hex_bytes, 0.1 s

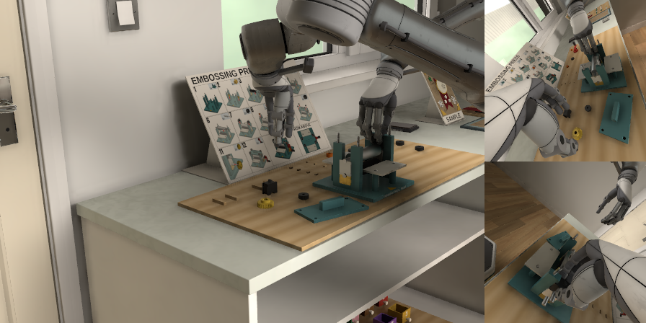R 325 399 1499, 0 100 1, -67 1 -74, 15, tips 16 35 134, 25 67 135, 6 66 136, -11 62 131. L 73 332 1281, 1 100 0, -21 0 -98, 56, tips 13 -15 134, 25 -87 136, 7 -87 136, -12 -87 132. Base. Camera 1281, -1 29 96, 100 3 0

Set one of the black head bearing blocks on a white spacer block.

800800800800800800D708008008008008008008008008008008008007CC79E8777FC806719A488057D380080083780080082B80180082C807800800800
